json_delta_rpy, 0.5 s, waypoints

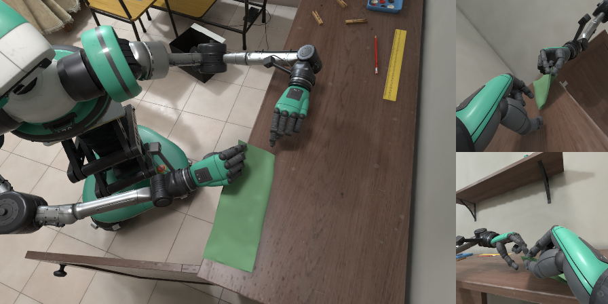R 471 410 863, -27 91 -31, 57 41 71, 0, tips 16 36 125, 17 50 125, 6 44 69, -10 41 61, -21 40 55. L 473 509 838, 40 -47 -79, -51 60 -62, 26, tips 15 -19 124, 15 -75 126, 6 -43 74, -10 -40 66, -21 -39 60. Camera 780 285 1454, -46 14 -88, 42 90 -8

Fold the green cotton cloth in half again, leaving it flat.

{"right": {"position": {"x": 0.1, "y": 0.0, "z": -0.5}, "thumb": {"thumb_x": -0.8, "thumb_y": 5.4, "thumb_z": -1.1}, "index": {"index_x": 1.0, "index_y": -5.0, "index_z": -1.1}, "middle": {"middle_x": 0.0, "middle_y": 0.0, "middle_z": -0.1}, "ring": {"ring_x": -0.2, "ring_y": 0.2, "ring_z": -0.3}, "little": {"little_x": 0.5, "little_y": 0.0, "little_z": 0.0}}, "left": {"position": {"x": 0.3, "y": -11.0, "z": -1.4}, "rotation": {"roll": -1.3, "pitch": -1.7, "yaw": 5.0}, "grip": 0.20, "thumb": {"thumb_x": 0.0, "thumb_y": -3.0, "thumb_z": 0.0}, "index": {"index_x": 0.0, "index_y": 4.5, "index_z": -1.0}, "middle": {"middle_x": -0.1, "middle_y": -0.1, "middle_z": -0.2}, "ring": {"ring_x": 0.0, "ring_y": -0.1, "ring_z": 0.0}, "little": {"little_x": -0.2, "little_y": -0.4, "little_z": -0.4}}}
